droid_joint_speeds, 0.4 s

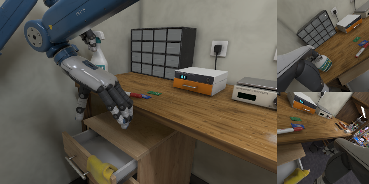R joints 76 13 -118 113 -128 105 -15, 517 -39 797, 2 -2 -100, 58 -82 3, 135, tips 21 -12 176, 30 144 178, 6 144 178, -18 145 173, -40 144 148. L joints 14 17 1 130 16 -105 11, 626 302 987, 0 0 -100, -100 0 0, 136, tips 21 15 175, 30 -148 177, 6 -149 178, -18 -150 173, -40 -147 146. Torso joints 445. Camera 259 -437 1029, 69 66 -31, 69 -72 2

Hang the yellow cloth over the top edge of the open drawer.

[0.28, 0.25, -0.21, 0.46, -0.25, -0.15, -0.30, 0.00, 0.000, -0.006, 0.000, 0.000, 0.006, 0.000, 0.000, 0.006, 0.000, 0.000, 0.006, 0.000, 0.001, 0.003, -0.004, 0.00, 0.00, 0.00, 0.00, 0.00, 0.00, 0.00, 0.00, 0.000, 0.000, 0.000, 0.000, 0.000, 0.000, 0.000, 0.000, 0.000, 0.000, 0.000, 0.000, 0.000, 0.000, 0.000, 0.001]
